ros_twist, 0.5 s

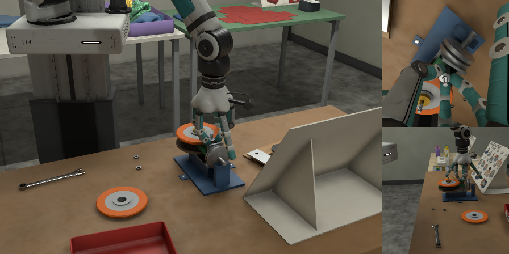R 405 468 113, 0 0 -100, 9 -100 0, 13, tips 0 -14 146, 101 -33 139, 8 11 146, -9 12 146, -101 -33 139. Camera 1439 381 664, -89 3 -45, 3 100 1

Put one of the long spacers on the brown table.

twist: {linear: {x: 0.001, y: 0.000, z: 0.024}, angular: {x: 0.00, y: 0.00, z: 0.00}}
gripper: {position: 0.000}
thumb: {thumb_x: 0.000, thumb_y: 0.000, thumb_z: 0.000}
index: {index_x: 0.000, index_y: 0.000, index_z: 0.000}
middle: {middle_x: 0.000, middle_y: 0.000, middle_z: 0.000}
ring: {ring_x: 0.000, ring_y: 0.000, ring_z: 0.000}
little: {little_x: 0.010, little_y: 0.002, little_z: 0.006}
